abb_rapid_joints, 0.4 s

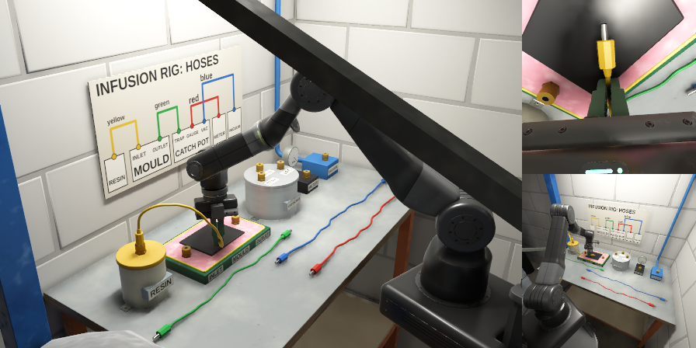R joints -36 57 63 8 64 -124, 565 327 61, -14 6 -99, -40 -91 0, 5. Torso joints 483. Base. Camera -464 939 782, 74 -54 -40, -60 -80 -1
MoveAbsJ [-36.3,57.5,63.0,8.2,64.2,-123.7], vmax, fine, tool0;
g_MoveTo 4.8;
Set_torso [483.1];
Set_base [0.0,0.0,0.0];

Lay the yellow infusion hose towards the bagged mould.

MoveAbsJ [-36.3,57.6,62.8,8.2,64.3,-123.7], vmax, fine, tool0;
g_MoveTo 34.8;
